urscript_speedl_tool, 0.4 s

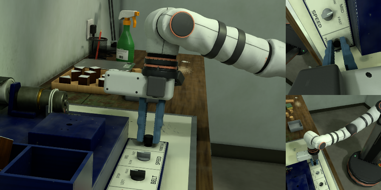R 39 282 742, -3 98 -17, -98 0 18, 18. Camera 1091, 2 26 96, 100 -7 0

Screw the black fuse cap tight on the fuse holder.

speedl(in_tool([0.007, 0.000, 0.002, -0.12, -0.01, 0.70]), a=5)
rq_move(217)
